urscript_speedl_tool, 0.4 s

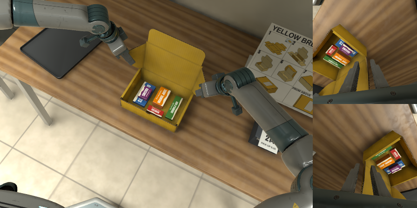R 256 907 510, -16 92 37, -96 -6 -27, 32. L -27 899 644, 37 92 13, -46 5 89, 32. Base. Camera 1861, 8 89 45, 100 -9 0

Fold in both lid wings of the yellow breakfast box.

speedl(in_tool([0.001, 0.001, -0.001, 0.00, 0.00, 0.00]), a=5) # right
rq_move(191) # right
speedl(in_tool([0.001, -0.001, -0.002, 0.00, 0.00, 0.00]), a=5) # left
rq_move(191) # left
set_base([0.000, 0.000, 0.000])
